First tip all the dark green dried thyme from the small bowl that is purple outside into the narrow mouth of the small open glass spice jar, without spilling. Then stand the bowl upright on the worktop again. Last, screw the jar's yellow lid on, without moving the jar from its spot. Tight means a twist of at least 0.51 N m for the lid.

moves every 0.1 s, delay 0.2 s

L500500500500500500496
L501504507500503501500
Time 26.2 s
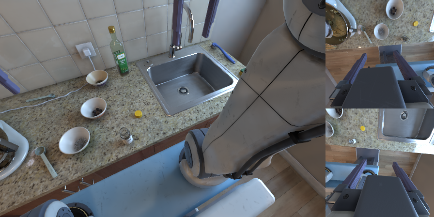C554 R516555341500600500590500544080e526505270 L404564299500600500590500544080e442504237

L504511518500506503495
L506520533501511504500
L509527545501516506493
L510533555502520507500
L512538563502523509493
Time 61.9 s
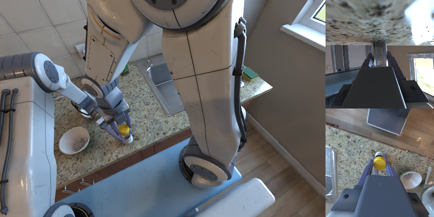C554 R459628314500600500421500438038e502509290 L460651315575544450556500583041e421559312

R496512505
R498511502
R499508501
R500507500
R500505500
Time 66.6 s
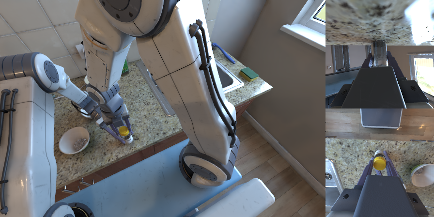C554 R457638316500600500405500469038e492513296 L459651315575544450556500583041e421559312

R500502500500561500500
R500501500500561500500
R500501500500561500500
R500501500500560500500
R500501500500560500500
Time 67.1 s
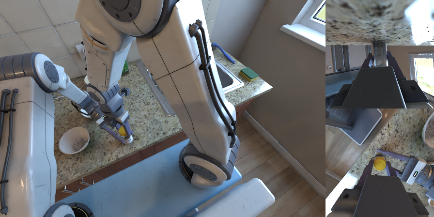C554 R457638316500600500415500552038e492513296 L459651315575543450556500583041e421559312

R499501500500560500500
R499501500500560500500
R499501500500560500500
R500501500500560500500
R500501500500560500500
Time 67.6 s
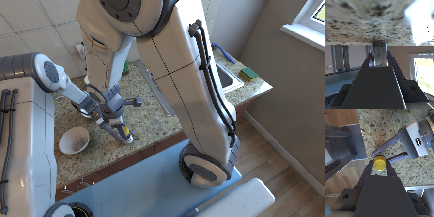C554 R457638316500600500484500599038e492513296 L459651315575543450556500583041e421559312

R500501500500560500500
R500501500500560500500
R499501500500560500500
R499501500500560500500
R499501500500560500500
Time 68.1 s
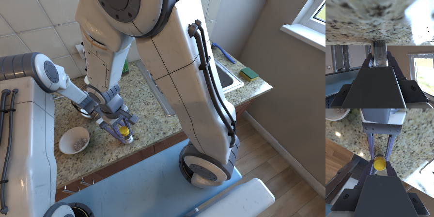C554 R457638316500600500565500576038e492513296 L460651315575543450556500583041e421559312

R500501500500560500500
R500501500500560501500
R500501500500560501500
R500501500500560500500
R500501500500560500500
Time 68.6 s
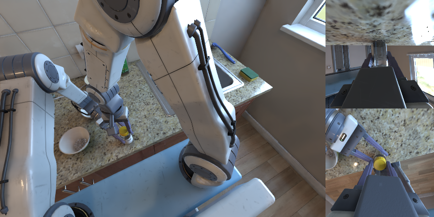C554 R457639316500600500600500508038e492513296 L459651315575543450556500583041e421559312

R500501500500560500500
R500501500500556500500
R500501500500540500500
R500501500500523500500
hold
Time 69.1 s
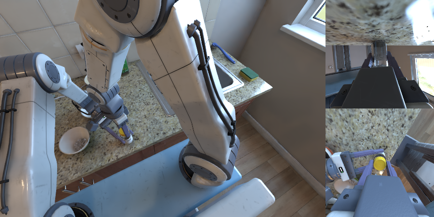C554 R457639316500600500566500425038e492514297 L460651314574544448557500582041e422560312

hold
hold
hold
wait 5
R500500501500503501525
R500498501 L501500500500497500527
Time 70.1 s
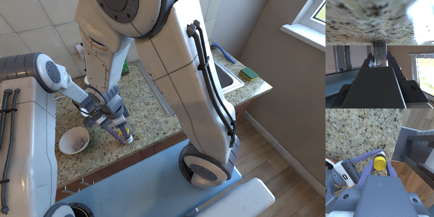C554 R457639316500600500553500415038e492514297 L459651314573544448558500582041e422560312

R500489500
R500477500 L499499501
R500465500 L492495505
R500457500 L484491511500499500500
R500456500 L475485517
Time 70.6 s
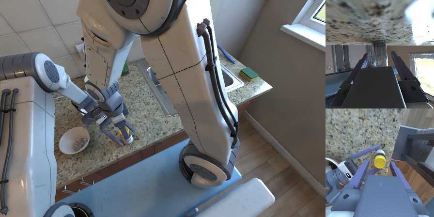C554 R457634316499600500551500414063e494512295 L459651315575544450556500583068e422559312

R500458500 L469481521
R500464500 L466478523
R500470500 L465478523
R500481499 L468479521
R500490500 L471481519
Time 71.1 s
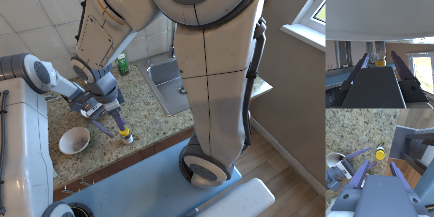C554 R457617316499600500550501414063e506507289 L448644322575544450555500583068e417559311

L476483516
L480486513
L487491508
hold
hold
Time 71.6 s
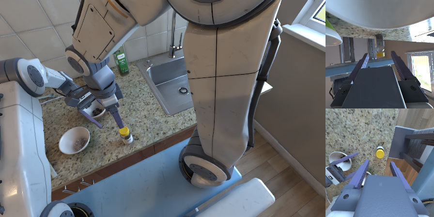C554 R457614316500600500550500414063e509506287 L437637330575544450555500583068e412561310

hold
hold
hold
hold
hold
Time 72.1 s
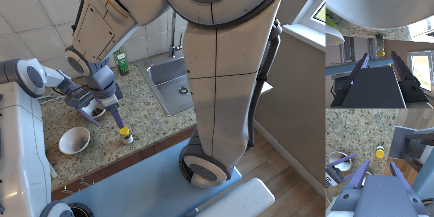C554 R457614316500600500550500414063e509506287 L436636330575544450555500583068e411562309

hold
hold
hold
hold
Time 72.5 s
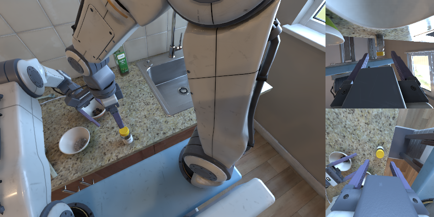C554 R457614316500600500550500414063e509506287 L436636330575544450555500583068e411562309

hold
hold
hold
hold
hold
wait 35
done
